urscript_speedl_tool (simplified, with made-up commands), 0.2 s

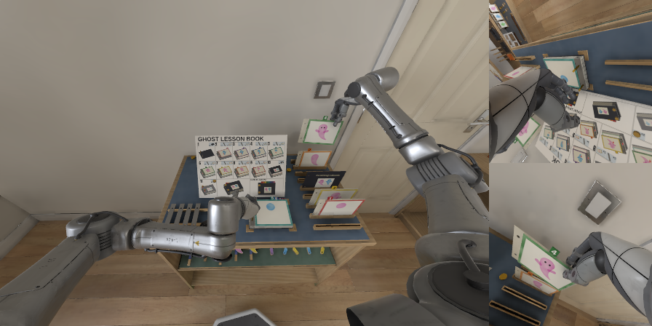R 420 365 691, -6 100 -2, -1 2 100, 0, tips 17 43 134, 24 59 136, 6 58 135, -11 56 131. L -11 515 383, -14 36 92, -73 -66 15, 37, tips 14 -24 134, 26 -77 135, 7 -77 136, -11 -43 71. Base. Head -12 41. Camera 1466, 0 67 75, 100 0 0

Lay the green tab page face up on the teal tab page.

right: speedl(in_tool([0.019, -0.102, 0.004, 0.03, 0.12, -0.04]), a=5)
right: rq_move(254)
right: set_thumb([0.000, 0.000, 0.000])
right: set_index([0.000, -0.005, -0.003])
right: set_middle([0.000, 0.000, 0.000])
right: set_ring([0.000, 0.000, 0.000])
left: speedl(in_tool([-0.005, 0.021, -0.006, -0.18, -0.47, 0.40]), a=5)
left: rq_move(164)
left: set_thumb([0.000, 0.000, 0.000])
left: set_index([0.000, 0.000, 0.000])
left: set_middle([0.000, 0.000, 0.000])
left: set_ring([0.000, 0.000, 0.000])
set_base([0.000, 0.000, 0.00])
set_head([0.00, 0.00])
